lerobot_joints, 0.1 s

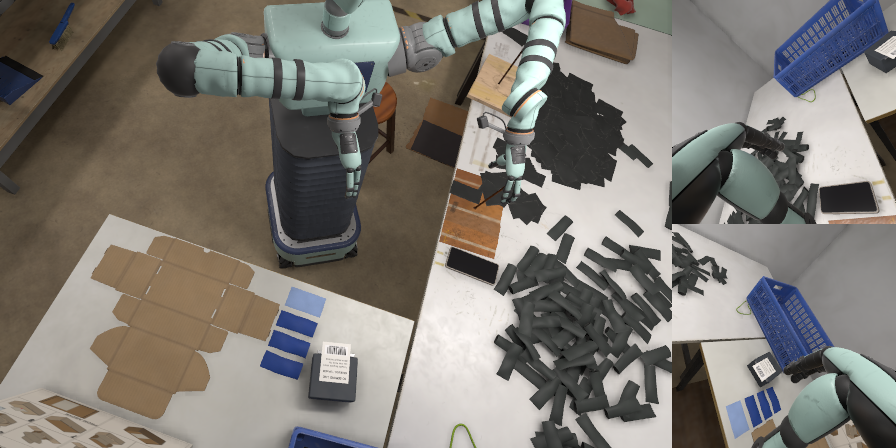R joints 131 55 -86 119 -118 98 -117, 407 -42 1196, -2 0 -100, 100 -2 -2, 81, tips 13 -10 103, 18 89 104, 3 89 105. L joints -2 128 12 119 112 -52 58, 444 341 1126, 0 0 -100, -100 0 0, 81, tips 13 10 103, 18 -89 104, 3 -90 105. Torso joints 264. Base. Camera 861 -240 1992, -39 17 -91, 20 98 10
{"right_j1.pos": 131.4, "right_j2.pos": 55.2, "right_j3.pos": -85.8, "right_j4.pos": 118.7, "right_j5.pos": -117.7, "right_j6.pos": 98.1, "right_j7.pos": -117.0, "right_grip.pos": 100, "right_thumb_x.pos": 12.6, "right_thumb_y.pos": -10.3, "right_thumb_z.pos": 103.3, "right_index_x.pos": 17.8, "right_index_y.pos": 89.0, "right_index_z.pos": 104.3, "right_middle_x.pos": 3.4, "right_middle_y.pos": 89.5, "right_middle_z.pos": 105.3, "left_j1.pos": -2.0, "left_j2.pos": 127.8, "left_j3.pos": 12.2, "left_j4.pos": 119.1, "left_j5.pos": 112.1, "left_j6.pos": -51.7, "left_j7.pos": 58.1, "left_grip.pos": 100, "left_thumb_x.pos": 12.7, "left_thumb_y.pos": 10.4, "left_thumb_z.pos": 103.3, "left_index_x.pos": 17.8, "left_index_y.pos": -89.0, "left_index_z.pos": 104.3, "left_middle_x.pos": 3.4, "left_middle_y.pos": -89.5, "left_middle_z.pos": 105.2, "t1.pos": 263.7, "forward.pos": 0.0, "left.pos": 0.0, "turn_left.pos": 0.0}

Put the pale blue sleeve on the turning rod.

{"right_j1.pos": 127.1, "right_j2.pos": 54.4, "right_j3.pos": -89.6, "right_j4.pos": 119.2, "right_j5.pos": -122.9, "right_j6.pos": 96.4, "right_j7.pos": -111.5, "right_grip.pos": 100, "right_thumb_x.pos": 12.6, "right_thumb_y.pos": -5.3, "right_thumb_z.pos": 104.3, "right_index_x.pos": 17.8, "right_index_y.pos": 86.0, "right_index_z.pos": 105.3, "right_middle_x.pos": 3.4, "right_middle_y.pos": 87.5, "right_middle_z.pos": 105.3, "left_j1.pos": -2.5, "left_j2.pos": 128.0, "left_j3.pos": 12.5, "left_j4.pos": 118.8, "left_j5.pos": 112.2, "left_j6.pos": -51.5, "left_j7.pos": 57.9, "left_grip.pos": 100, "left_thumb_x.pos": 12.7, "left_thumb_y.pos": 10.4, "left_thumb_z.pos": 103.3, "left_index_x.pos": 17.8, "left_index_y.pos": -89.0, "left_index_z.pos": 104.3, "left_middle_x.pos": 3.4, "left_middle_y.pos": -89.5, "left_middle_z.pos": 105.2, "t1.pos": 263.7, "forward.pos": 0.1, "left.pos": 0.1, "turn_left.pos": 0.0}
